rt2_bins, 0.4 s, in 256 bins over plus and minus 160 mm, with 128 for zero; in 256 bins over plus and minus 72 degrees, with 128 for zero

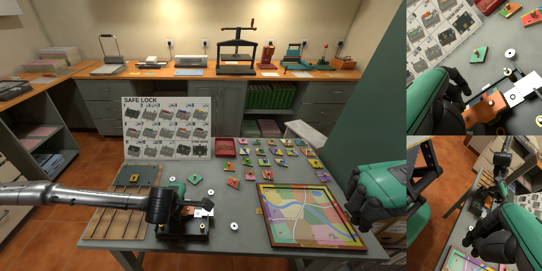R 296 -260 1082, 0 0 -100, -2 100 0, 0, tips 15 59 118, 24 48 125, 5 40 120, -10 42 60, -21 41 54. L 409 119 870, 1 1 -100, -100 -7 -1, 28, tips 16 -17 107, 16 -76 108, 6 -44 74, -10 -40 66, -21 -40 59. Base. Head 6 34. Camera 111 10 1396, 80 9 -60, 11 -99 -1

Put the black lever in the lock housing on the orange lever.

0 128 128 128 128 128 128 255 128 128 128 128 128 128 128 128 128 128 128 128 128 128 128 131 170 134 128 128 129 180 128 128 128 128 128 128 128 128 128 128 128 128 128 128 128 128 128 128 128 128
